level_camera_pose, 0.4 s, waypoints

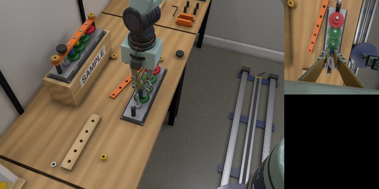R 0 806 670, 0 100 0, 94 0 -35, 17. Camera 878, 0 78 62, 100 0 0
R500702417500600500594500465017

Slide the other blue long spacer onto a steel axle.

R500702417499600499593500465030
